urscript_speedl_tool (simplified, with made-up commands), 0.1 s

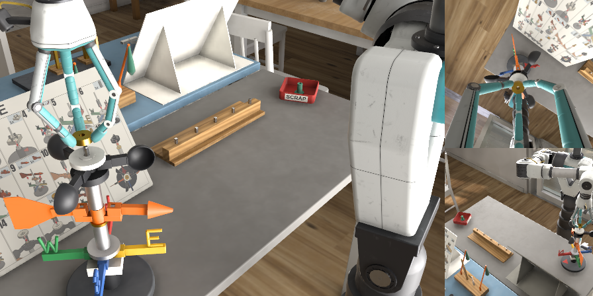R -207 386 619, 0 100 0, 61 0 79, 23, tips 0 -20 198, 15 8 198, -15 9 198. Base. Camera 1462, 0 55 83, 100 0 0

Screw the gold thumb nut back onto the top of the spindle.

speedl(in_tool([0.000, 0.000, 0.000, 0.00, 0.00, 0.00]), a=5)
rq_move(243)
set_thumb([0.000, 0.000, 0.000])
set_index([0.000, 0.000, 0.000])
set_middle([0.000, 0.000, 0.000])
set_base([0.000, 0.000, 0.00])
